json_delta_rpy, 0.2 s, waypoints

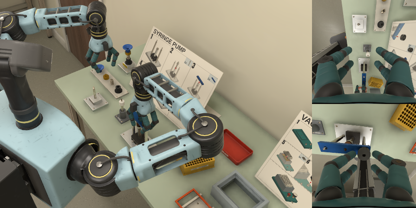R 387 -116 167, -9 2 -100, -23 -97 0, 34, tips 18 -25 131, 19 26 131, -19 25 131, -19 -25 131. L 496 149 252, 0 1 -100, 94 -33 0, 51, tips 19 34 131, 19 -34 131, -19 -34 131, -19 34 131. Base. Camera -255 -612 1069, 59 40 -70, 56 -83 0

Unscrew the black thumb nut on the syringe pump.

{"right": {"position": {"x": 5.7, "y": 9.5, "z": -0.5}, "rotation": {"roll": 0.0, "pitch": 0.0, "yaw": -37.0}, "thumb": {"thumb_x": 0.0, "thumb_y": 0.1, "thumb_z": 0.0}, "index": {"index_x": 0.0, "index_y": -0.2, "index_z": -0.7}, "middle": {"middle_x": 0.0, "middle_y": -0.5, "middle_z": 0.1}, "ring": {"ring_x": 0.0, "ring_y": 0.7, "ring_z": 0.0}}, "left": {"position": {"x": -0.1, "y": 0.0, "z": 0.0}, "thumb": {"thumb_x": 0.0, "thumb_y": 0.2, "thumb_z": 0.0}, "index": {"index_x": 0.0, "index_y": -0.4, "index_z": 0.0}, "middle": {"middle_x": 0.0, "middle_y": -0.7, "middle_z": 0.0}, "ring": {"ring_x": 0.0, "ring_y": 0.4, "ring_z": 0.0}}, "base": {"forward": -0.1, "left": 0.0, "turn_left": 0.0}}
